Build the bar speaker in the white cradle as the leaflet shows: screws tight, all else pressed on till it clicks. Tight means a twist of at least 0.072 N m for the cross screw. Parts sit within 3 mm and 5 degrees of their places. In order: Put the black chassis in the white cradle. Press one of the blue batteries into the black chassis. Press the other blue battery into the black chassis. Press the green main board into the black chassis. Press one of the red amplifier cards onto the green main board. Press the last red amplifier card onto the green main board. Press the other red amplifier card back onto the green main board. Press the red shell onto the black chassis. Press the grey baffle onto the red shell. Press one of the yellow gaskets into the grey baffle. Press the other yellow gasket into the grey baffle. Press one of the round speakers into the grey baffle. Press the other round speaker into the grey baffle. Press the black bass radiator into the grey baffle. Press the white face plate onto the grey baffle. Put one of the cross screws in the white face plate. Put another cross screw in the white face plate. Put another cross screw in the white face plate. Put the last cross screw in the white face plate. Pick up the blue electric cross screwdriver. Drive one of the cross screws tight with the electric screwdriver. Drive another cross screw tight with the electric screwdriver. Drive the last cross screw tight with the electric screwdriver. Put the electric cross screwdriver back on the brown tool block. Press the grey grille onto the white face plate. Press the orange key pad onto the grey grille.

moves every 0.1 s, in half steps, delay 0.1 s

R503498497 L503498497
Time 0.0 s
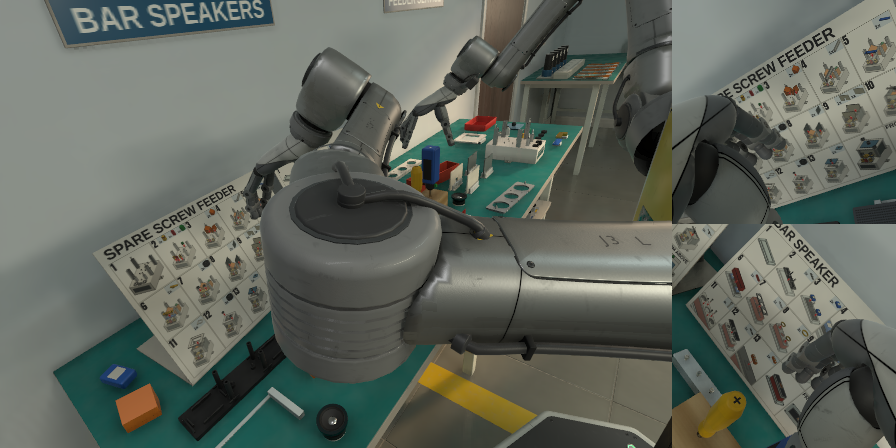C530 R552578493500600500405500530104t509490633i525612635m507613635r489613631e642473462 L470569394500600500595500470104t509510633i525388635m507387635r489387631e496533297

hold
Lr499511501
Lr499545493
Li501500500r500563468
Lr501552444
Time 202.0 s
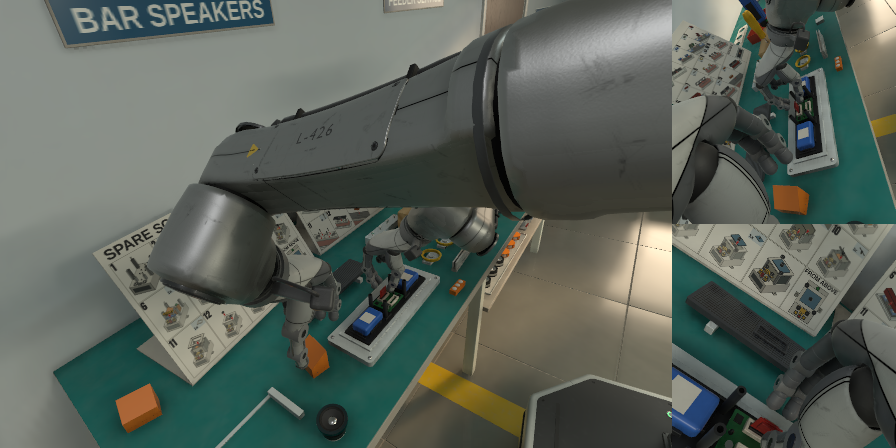C530 R509623404497600503422496563018t516534634i525568636m507568635r489543571e590569454 L481586335500600500470500405066t512490634i526408635m507408635r489456571e542504275

hold
hold
R502486501t500499500
R503476503i500501500m500501500
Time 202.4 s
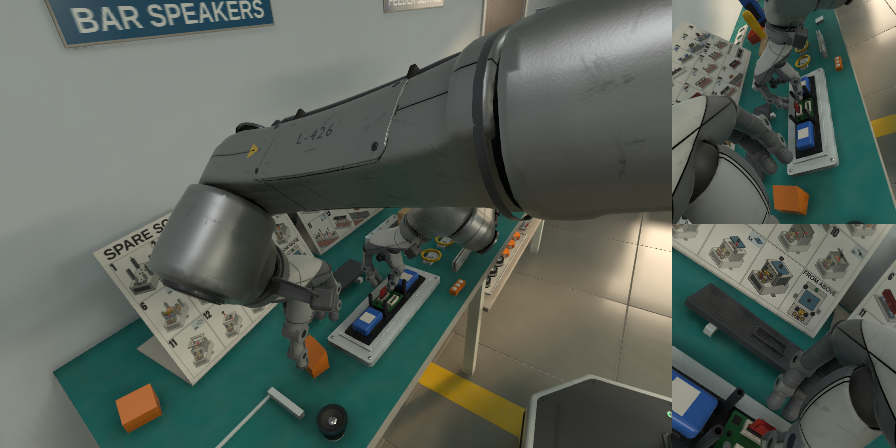C530 R509622404498600503422496563018t516534634i525568636m507568635r489543571e590569454 L481586336501600500470500405066t512490634i526408635m507408635r489456571e542504275

R511468509
R520468520
R532480539
R545494552e522506559
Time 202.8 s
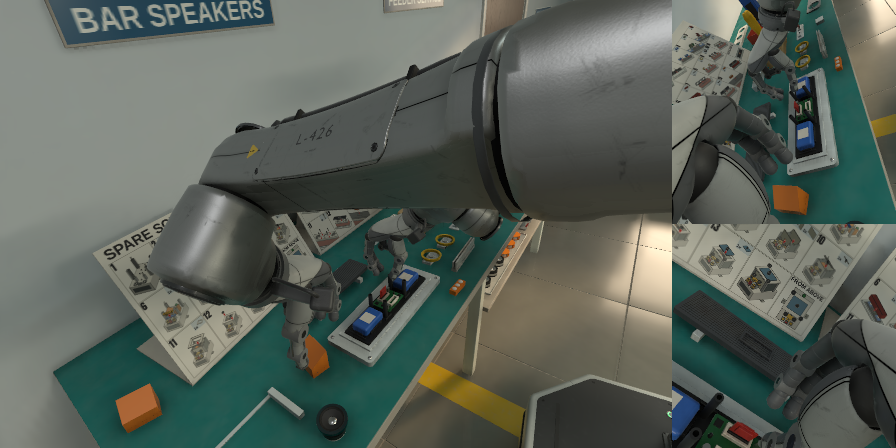C530 R513616408497600503422496563020t516533634i525569636m507569635r489543571e591568461 L481586335501600500470500405066t512490634i526408635m507408635r489456571e542504275

R552500565e532508570
R560502571e540510575
R563502574e548510576
R564504575e550510573
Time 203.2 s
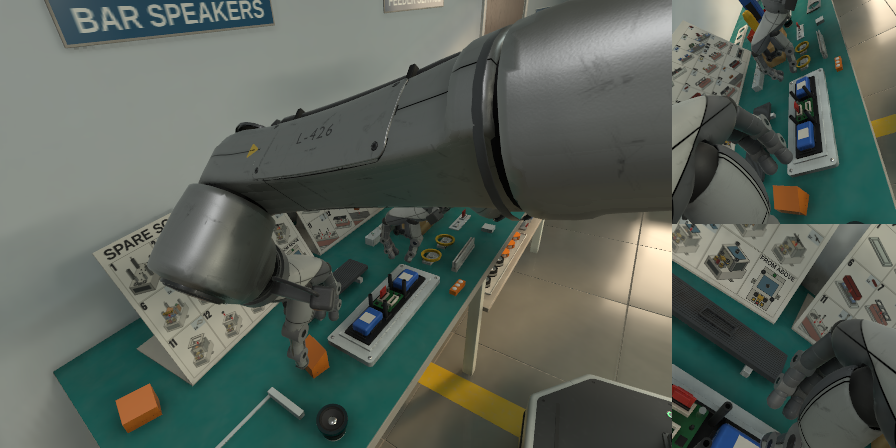C530 R525617423497600502422496563020t516533634i525569636m507569635r489543571e600570477 L481586336501600500470500405066t512490634i526408635m507408635r489456571e542504275

R563504577e556506573
R562502578e557502571
R565502578e561500570
R565504578e567498567
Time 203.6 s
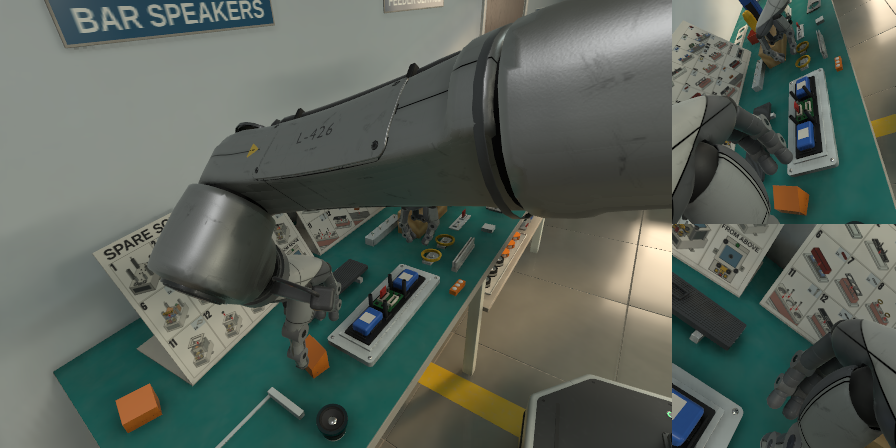C530 R538617439497600502422496563020t516533634i525569636m507569635r489543571e613571494 L481586336501600500470500405066t512490634i526408635m507408635r489456571e542504275

R565502578e571494565
R563502577e573490562
R563502577e576488559
R563502577e579484556
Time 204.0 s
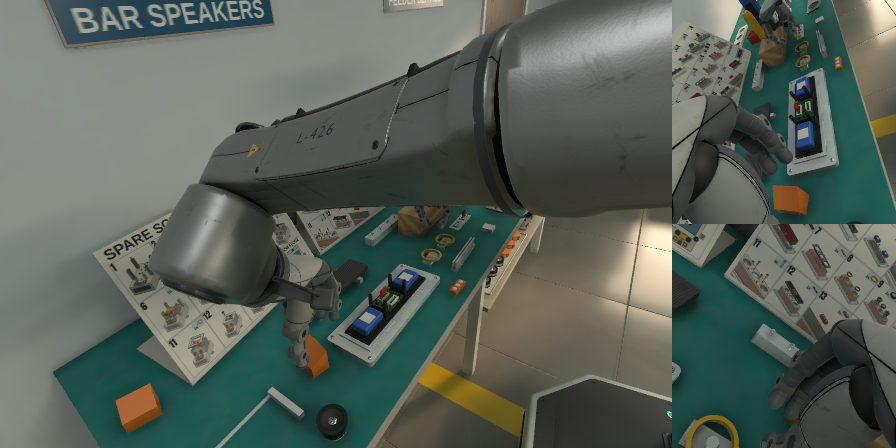C530 R551618456497600503422496563020t516533634i525569636m507569635r489543571e629570508 L481586336500600500470500405066t512490634i526408635m507408635r489456571e541504275

R563502577e581480553
R563502577e585476548
R563502577e589472544
R562502575e590468539
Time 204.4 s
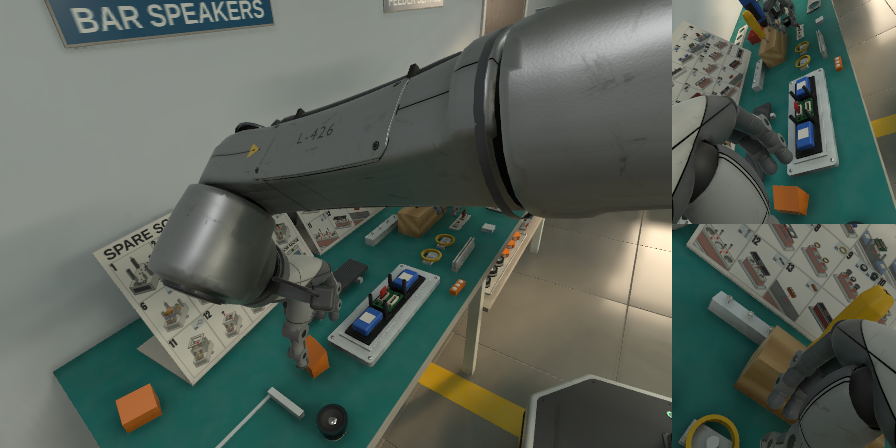C530 R564619473497600503422496563020t516533634i525569636m507569635r489543571e649565519 L481586336501600500470500405066t512490634i526408635m507408635r489456571e541504275

R563504574e590466534
R561504573e590464528
R555504567e581464520
R548510558e568470514
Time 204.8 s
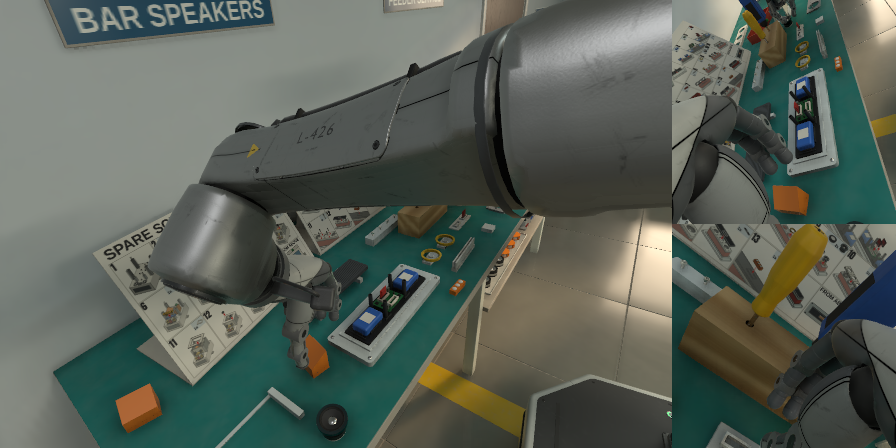C530 R576619489497600503422496563020t516533634i525569636m507569635r489543571e668557525 L481586336500600500470500405066t512490634i526408635m507408635r489456571e541504275

R531526538
R515538519
R506536505
R503526500
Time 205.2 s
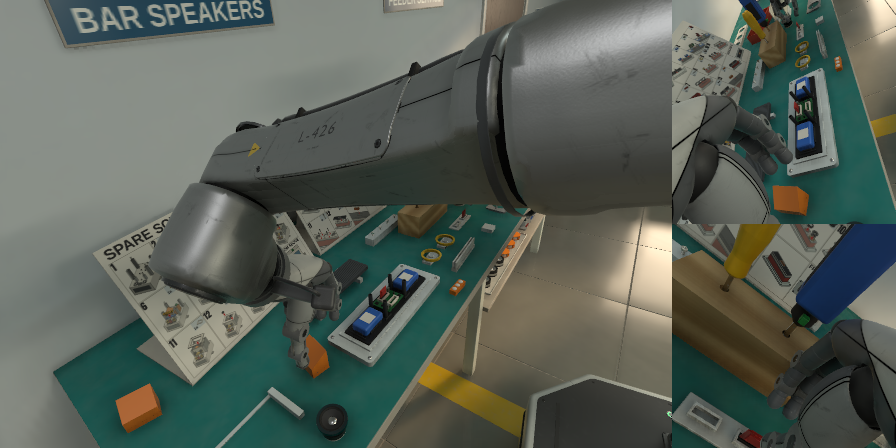C530 R580627494498600502422497563020t516533634i525569636m507569635r489543571e674558525 L481586336500600500470500405066t512490634i526408635m507408635r489456571e541504275

R503514500
hold
hold
hold
hold
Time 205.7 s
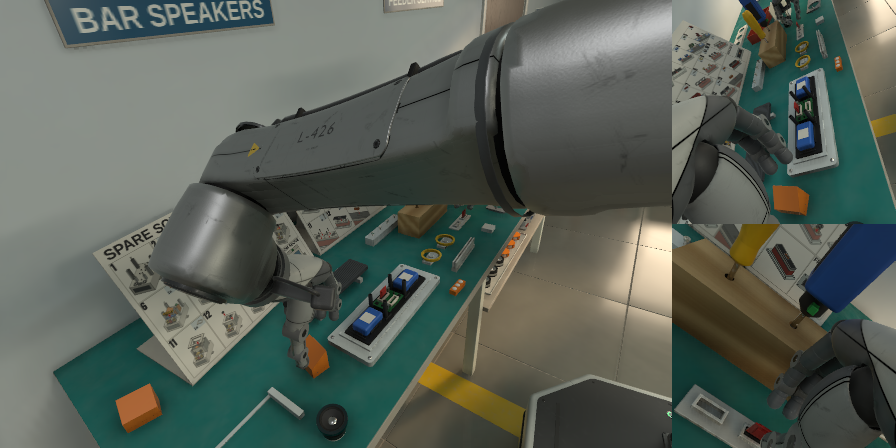C530 R581628494498600503422496563020t516533634i525569636m507569635r489543571e674559525 L481586336500600500470500405066t512490634i526408635m507408635r489456571e541504275

hold
R501500498
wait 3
R503500500500500503500
R503504500502500504500i500499500m500499500
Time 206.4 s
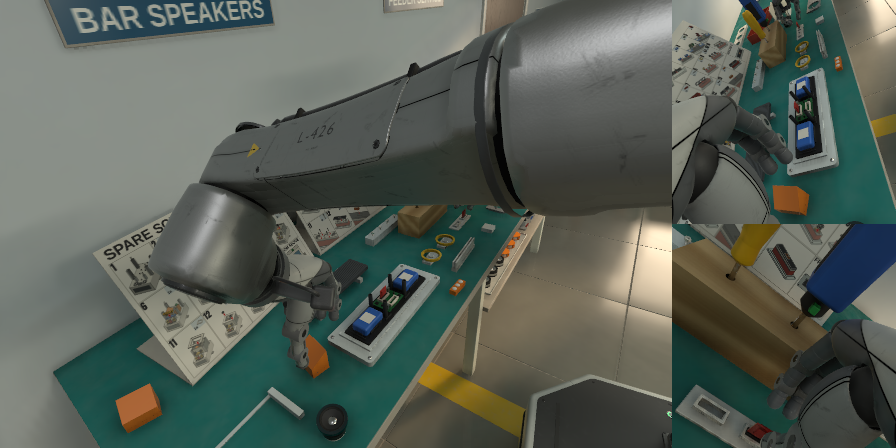C530 R580628494497600503422496563020t516533634i525569636m507569635r489543571e675559525 L481586336500600500470500405066t512490634i526408635m507408635r489456571e541504275

R506508500503500505500
R506510500506500505500
R504514498505500504500
R503516497502500504500
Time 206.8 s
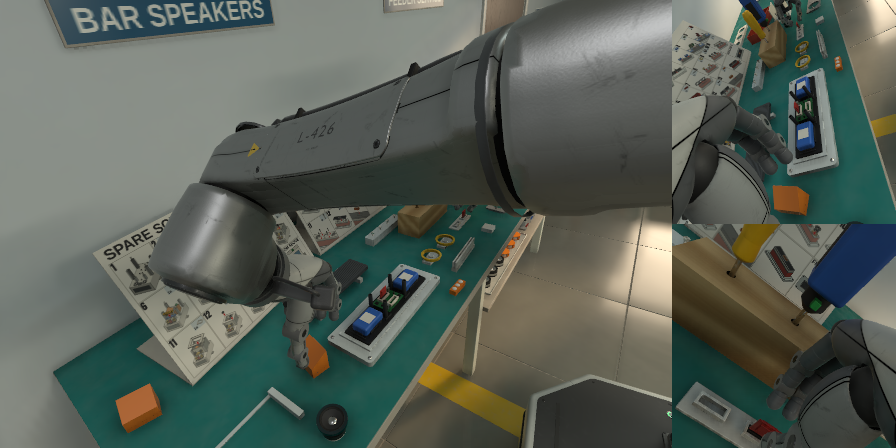C530 R581631494494600506423491563019t516533634i525568636m507568635r489543571e676562524 L481586336500600500470500405066t512490634i526408635m507408635r489456571e541504275

R501516498
R502512501
hold
R503500500
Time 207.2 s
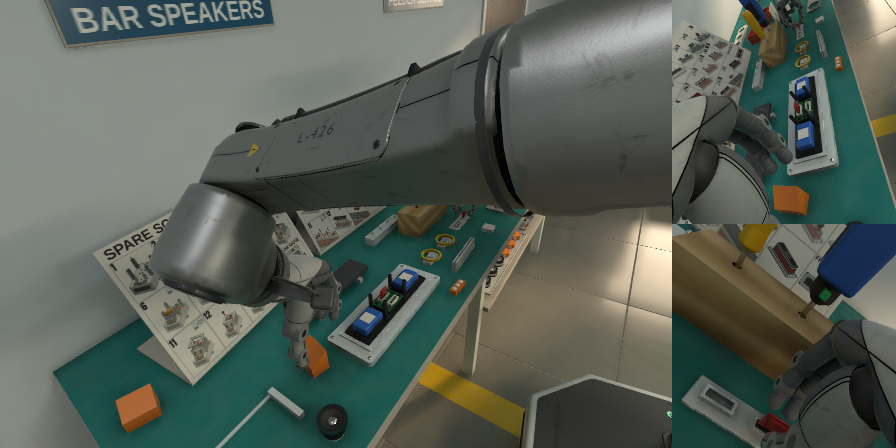C530 R581634494493600506423491563019t516533634i525568636m507568635r489543571e676564523 L481586336500600500470500405066t512490634i526408635m507408635r489456571e541504275

hold
hold
Rt500501500i500497500m500498500
Rt501505500i500494500m500495500
Ri500494500m500495500
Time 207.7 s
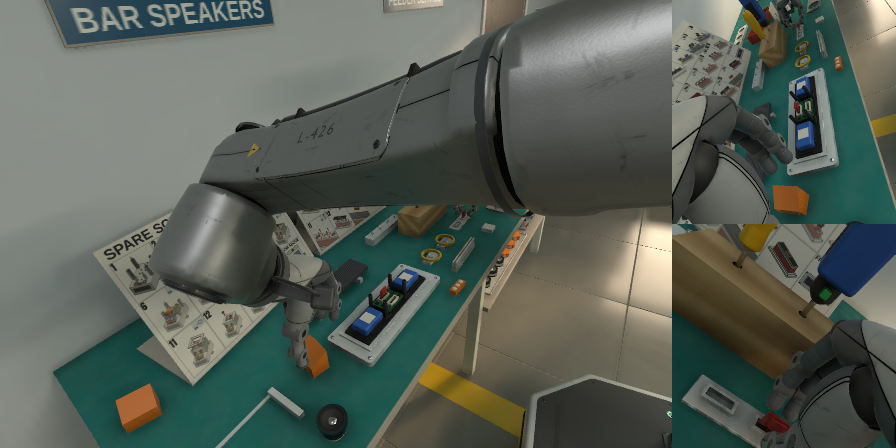C530 R581634493492600506423490563015t516534634i525565636m507566635r489543571e676564523 L481586336500600500470500405066t512490634i526408635m507408635r489456571e541504275

Rt501504500i500493500m500495500
Rt501504500i500493499m500495500
Rt501504500i500494499m500495500
Rt500502500i500498499m500494499
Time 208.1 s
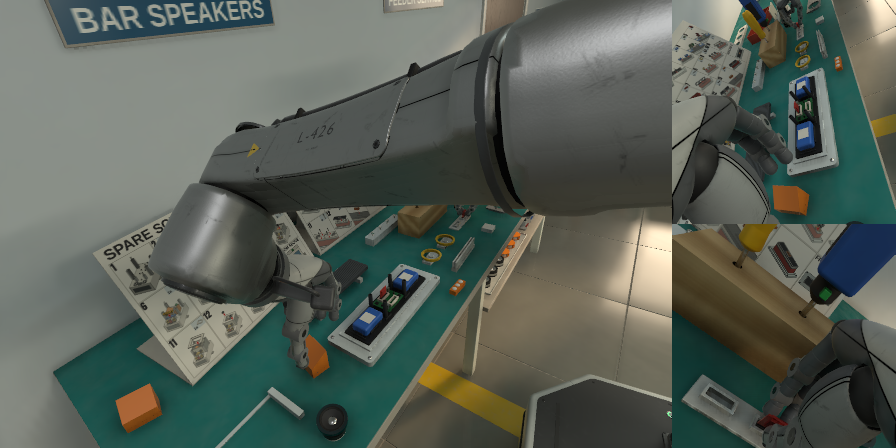C530 R581634493492600506423490563004t517539635i526558636m507559636r489543571e676564523 L481586336500600500470500405066t512490634i526408635m507408635r489456571e541504275

Rt500503499i499498499m499499499
Rt501508497i499496498m499498498r500500498
Rt501509497r500500497
Rt501509497i499495498m500496498r500500497
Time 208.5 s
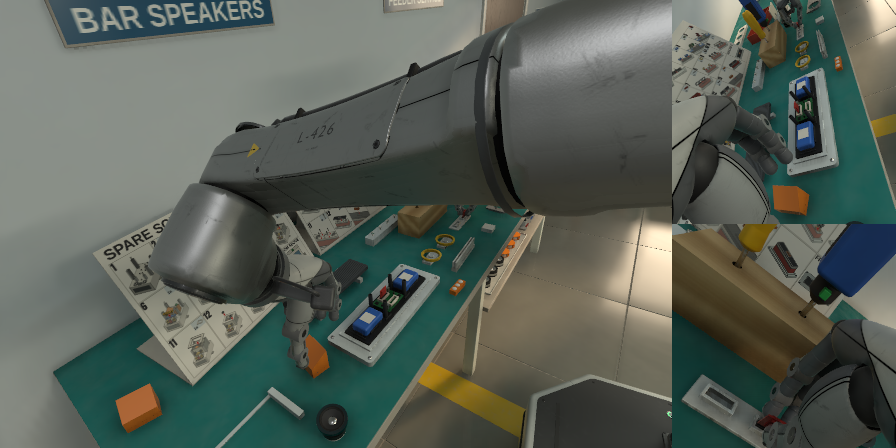C530 R581634493493600506423490563002t517540634i526558635m507559635r489543569e676564523 L481586336500600500470500405066t512490634i526408635m507408635r489456571e541504275

Rt500508498r500500497
Rt500508498r500500497
Rt500508498r500500497
hold
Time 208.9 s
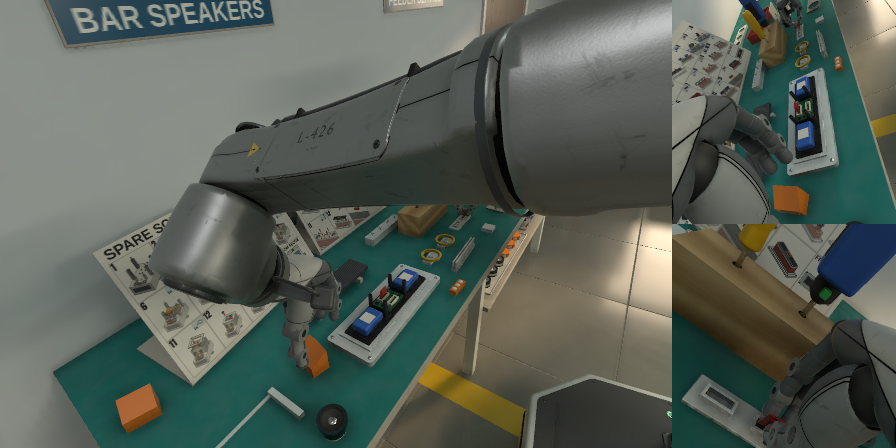C530 R581634493493600506423490563002t517540634i526557635m507558635r489543565e676564523 L481586336500600500470500405066t512490634i526408635m507408635r489456571e541504275

Rt500508498i499495499r500501497
Rt500508498r500501497
Rt500508498m500497499
Rt500508497m500496498r500501498
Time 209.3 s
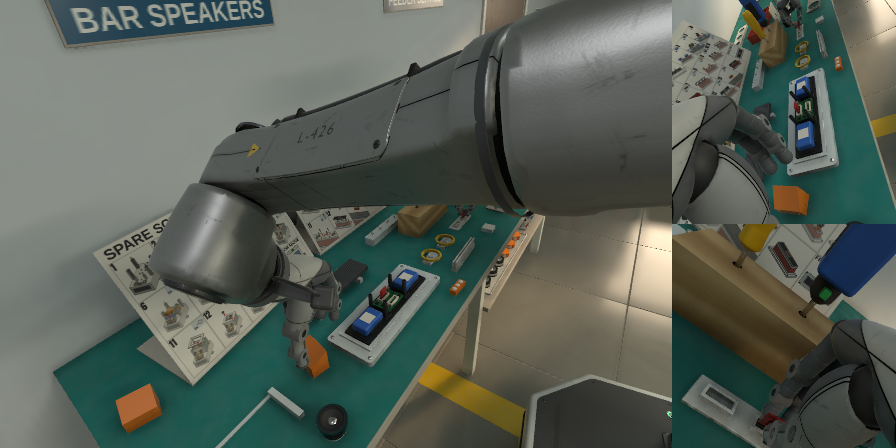C530 R581634493492600506423490563001t517540634i526556635m507559635r489544562e676564523 L481586336500600500470500405066t512490634i526408635m507408635r489456571e541504275

Rt500508497
Rt500508497m499496498r500501499
Rt500508498r500502499
Rt500508498
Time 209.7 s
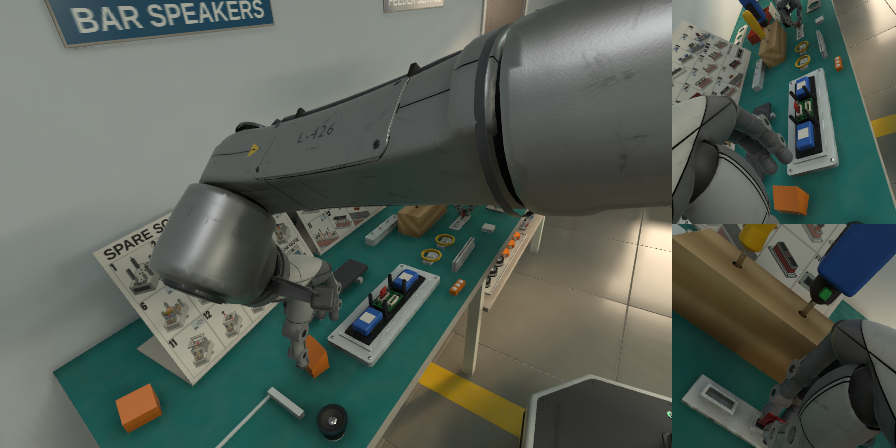C530 R581634493492600506423490563001t517540634i526556635m507558635r489546560e676564523 L481586336500600500470500405066t512490634i526408635m507408635r489456571e541504275

Rt500508498m500496499
R503496500t500508498e493494502
R503492500t500508497i499496498
R503488500t500508497
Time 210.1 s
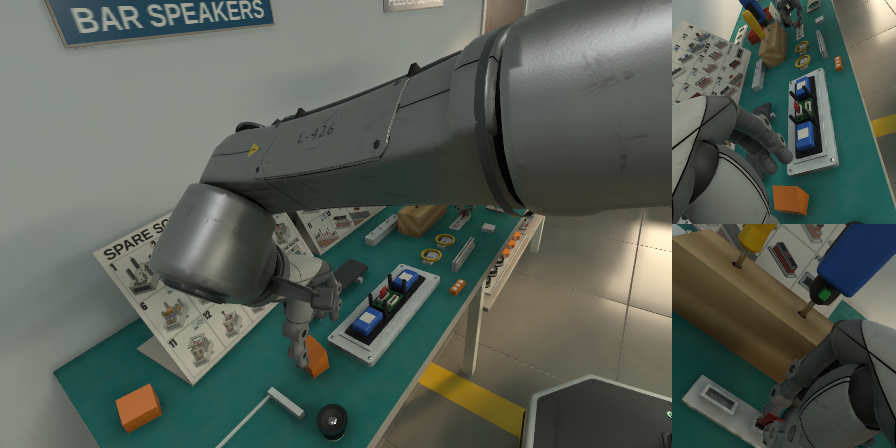C530 R581633493492600506423490563001t517540634i526556635m507558636r489547560e676563524 L481586336500600500470500405066t512490634i526408635m507408635r489456571e541504275

R503486500t500508497
R503488500t500508497i499496499
R501490498t500508497
Rt500508498
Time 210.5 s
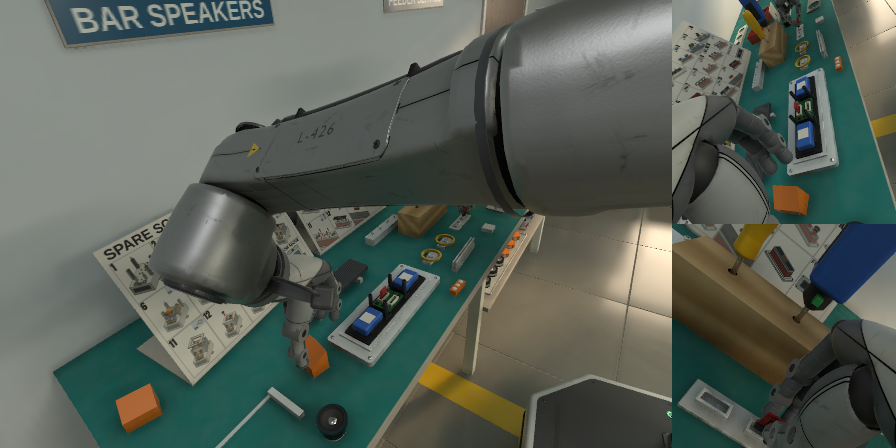C530 R581631493492600506423490563001t517540634i526556635m507558636r489547560e676562524 L481586336500600500470500405066t512490634i526408635m507408635r489456571e541504275

Rt500508498
R502498501t500508498
Rt500508497
R503496500t500508497
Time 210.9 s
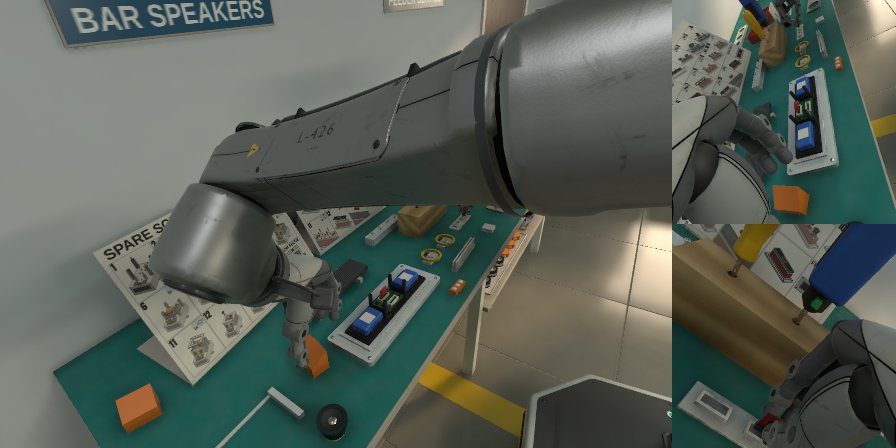C530 R581630493493600506423491563001t517540634i526556635m507558636r489547560e676562524 L481586336500600500470500405066t512490634i526408635m507408635r489456571e541504275

R503490500t500508498
R503480500t500508498
R500466500t500508498
R500454500t499509497
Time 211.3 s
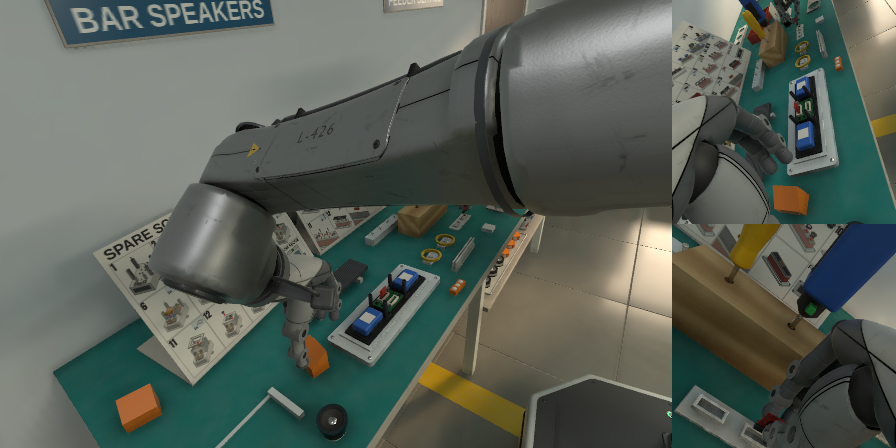C530 R581626493492600506423490563001t517540634i526556635m507558636r489547560e676560525 L481586336500600500470500405066t512490634i526408635m507408635r489456571e541504275

R497446495t499508497e486470509
R490442484t499508497e474474509
R476454463t499507498i499497499e448498499
R461470442t499506498m500497498r500499501e423524488
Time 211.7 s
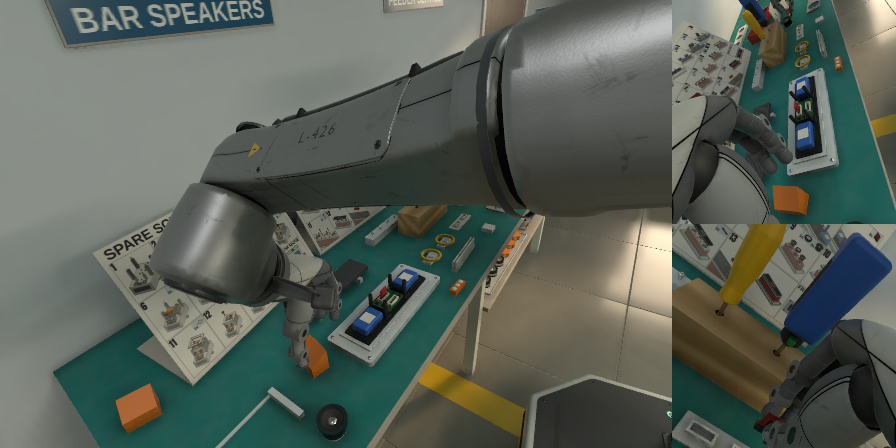C530 R578616489492600506423490563001t517540634i526556635m507558636r489547560e671556526 L481586336500600500470500405066t512490634i526408635m507408635r489456571e541505275

R447484427t499506498r500499502e404538477
R445494423t499506498e397542468
R444498421t499507498e398540461
R445500423t499508498e401536455
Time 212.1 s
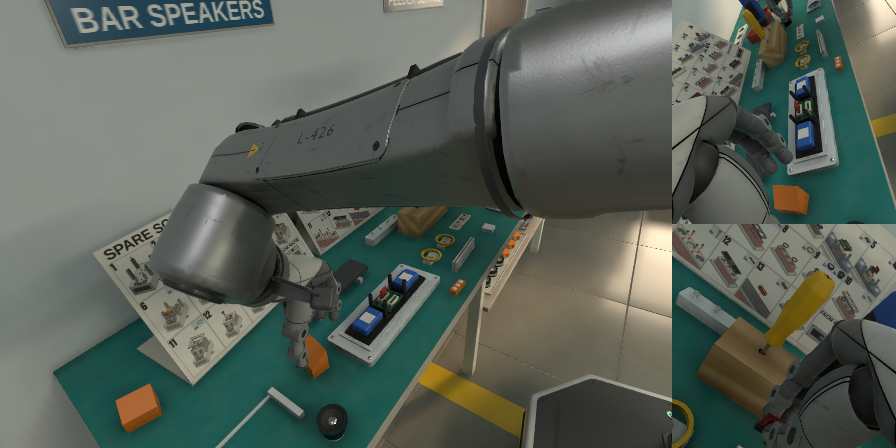C530 R566614473493600506423491563001t517540634i526556635m507558635r489546562e650564520 L481586336501600500470500405066t512490634i526408635m507408635r489456571e541505275

R445500423t499509498m499496499e405530451
R447500421t499508498i499496499r500500499e409528446
R447498421t499508497m499496498e413522442
R447498424t499508497e417518440
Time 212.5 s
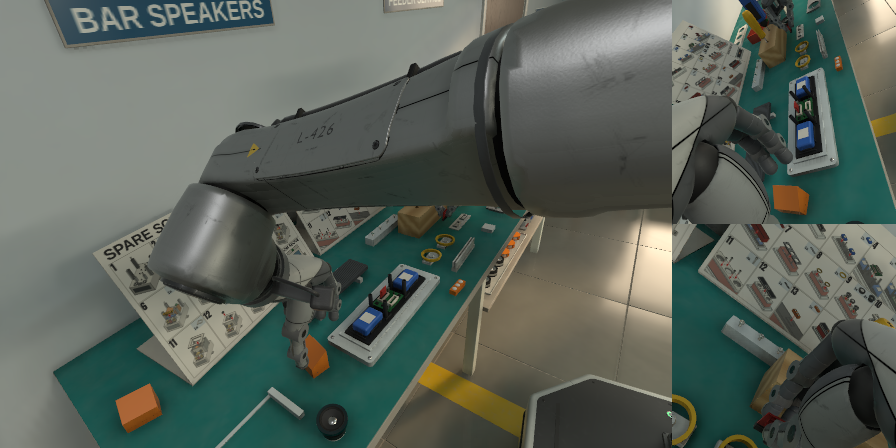C530 R554614456493600506423491563001t517540634i526556636m507558636r489546561e631570508 L481586336500600500470500405066t512490634i526408635m507408635r489456571e541504275

R447496424t499508497i499496498e421514439
R447498424t499508497e425512434
R448498423t499508497r500501499e429508432
R448498423t499508498e433504428
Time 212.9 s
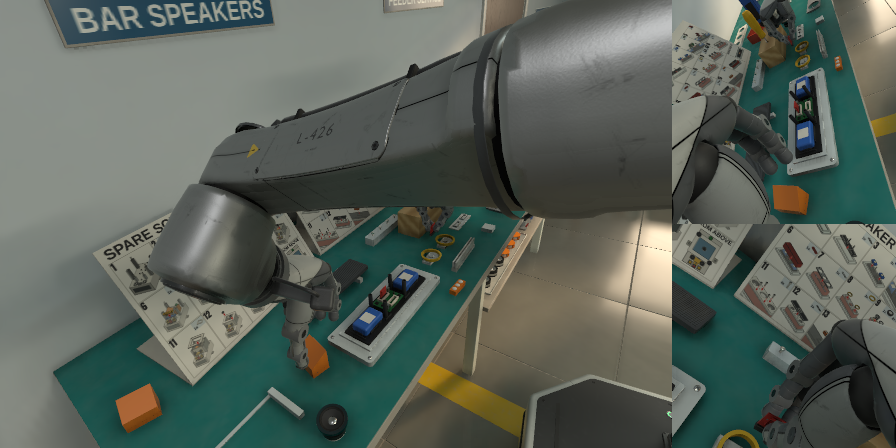C530 R542614439493600506423491563000t517540634i526556635m506558635r489546561e614573494 L481586336500600500470500405066t512490634i526408635m507408635r489456571e542504275

R445498423t499508498e437502426
R444498424t499508498e440498426
R444500424t499508498e444496424
R444498424t498508498e449492421
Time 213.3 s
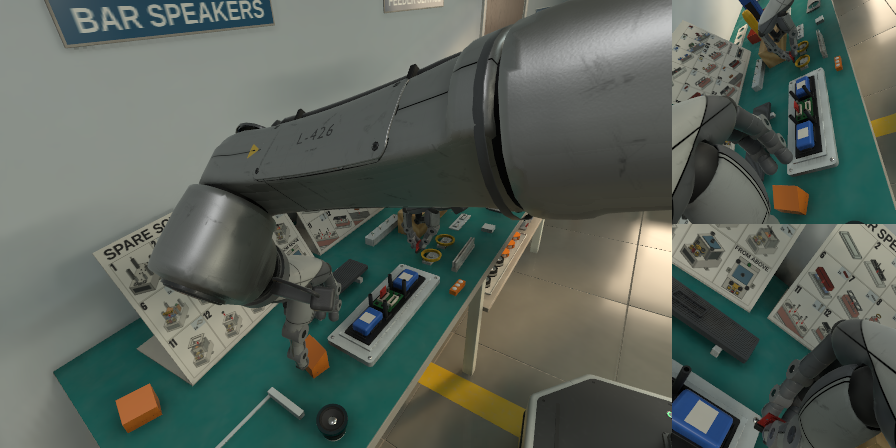C530 R529614422493600506423491563000t517540634i526556635m506558635r489547560e601573478 L481586335500600500470500405066t512490634i526408635m507408635r489456571e542504275

R447498427t498508497e452490421
R450496430t498508497e458488423
R455498436t498508497e465488427
R460498446t498508498e473490437
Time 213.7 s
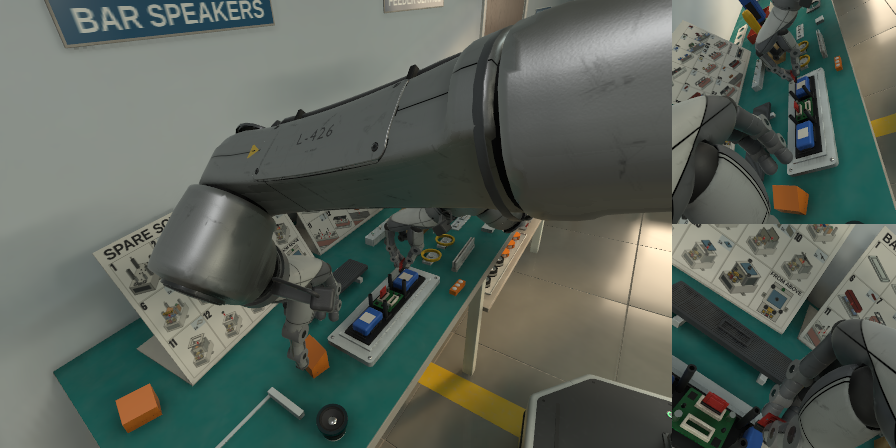C530 R518614406494600506423491563000t517540634i526556635m506558635r489547560e592570461 L481586335500600500470500405066t512490634i526408635m507408635r489456571e542504275

R472510462t498508498e484498451
R484522476t498508498e494506468
R495526490t498508497e500508482
R501522498t498508497
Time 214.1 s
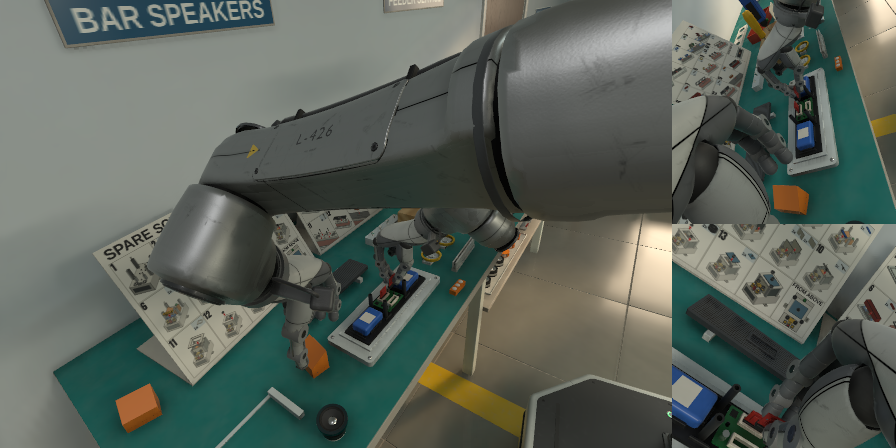C530 R513618400493600506423491563000t517540634i526556635m506558635r489547560e590570453 L481586335500600500470500405066t512490634i526408635m507408635r489456571e542504275

R503512503t498505498i499498499m500498499r500499501
Rt498505498r500499502
Rt498506498
Rt498506498
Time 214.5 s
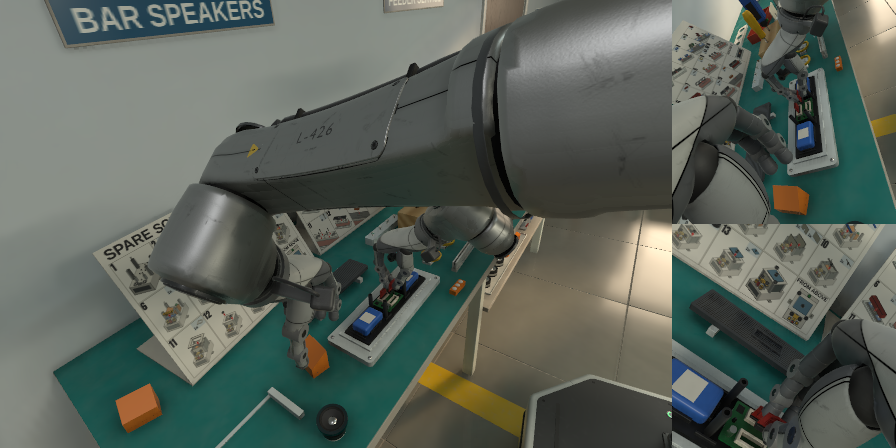C530 R513620400493600506423490563001t517540634i525556635m506558635r489546562e591571453 L481586336500600500470500405066t512490634i526408635m507408635r489456571e541504275

Rt498506498r500499501
Rt498506498
Rt498505498
Rt498505498
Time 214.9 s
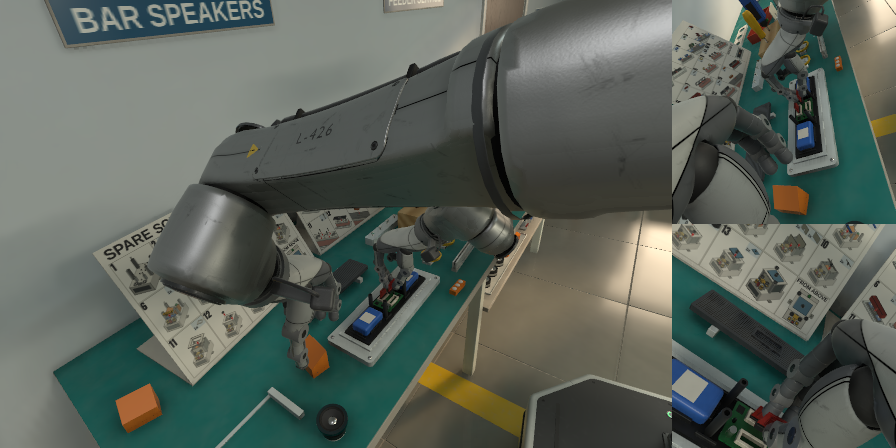C530 R513620400493600506423490563001t517540634i525556635m506558635r489545563e591571453 L481586336500600500470500405066t512490634i526408635m507408635r489456571e541504275

Rt498505498
Rt498506499
Rt498506499
Rt498506498
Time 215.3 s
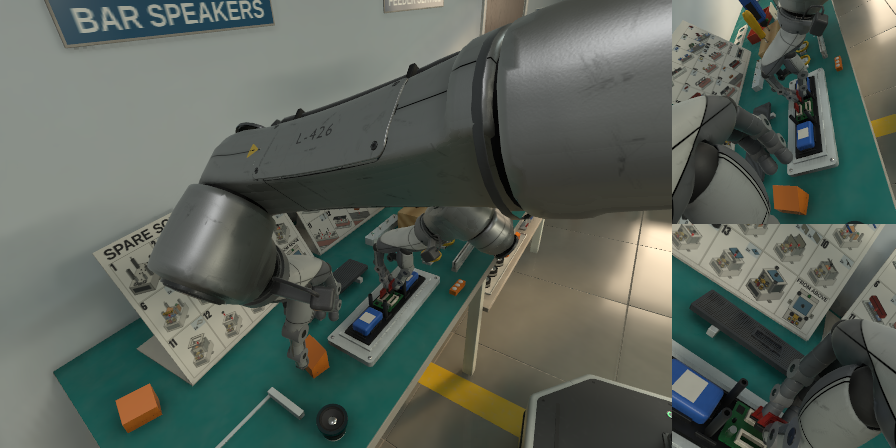C530 R513620400493600506423490563001t517540634i525556635m506558635r489545563e591571453 L481586336500600500470500405066t512490634i526408635m507408635r489456571e541504275

R504500501t498505498
R504504501499500502500t498505498m500497499
R504508501496500502500t498505498
R506512502496500502500t498505498
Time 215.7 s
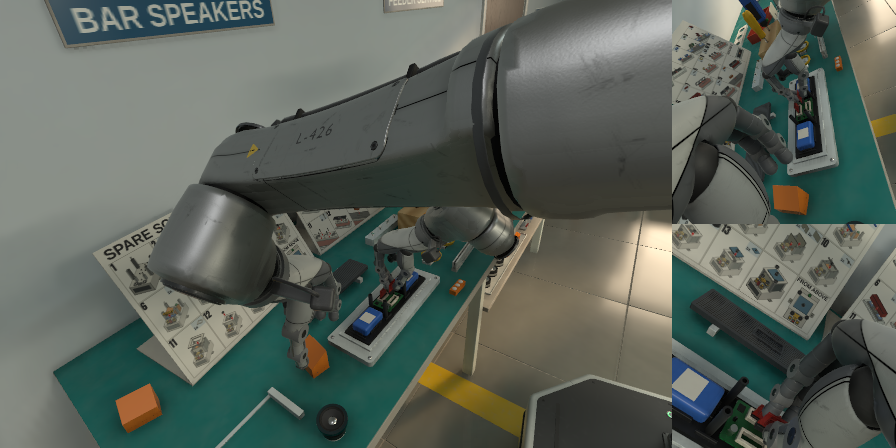C530 R514621400492600505423491563001t517540634i525556635m507558635r489545563e591572454 L481586336500600500470500405066t512490634i526408635m507408635r489456571e541504275

R505514504t498506499
R503514503499500502500t498506499m500498499
R502512501t498506498
R503510500t498506498
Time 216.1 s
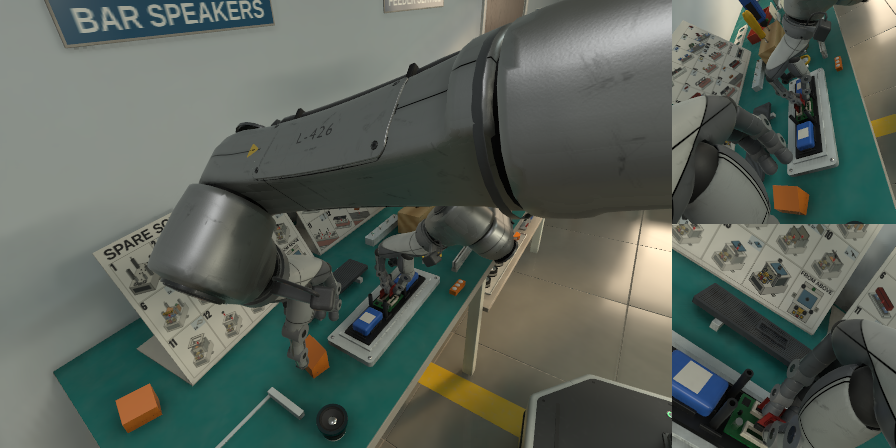C530 R514625401491600503423491563001t517540634i525556635m507558635r489545563e593574454 L481586336500600500470500405066t512490634i526408635m507408635r489456571e541504275

R503506500t498505498
Rt498505499m500497499
Rt498505499
Rt498506499
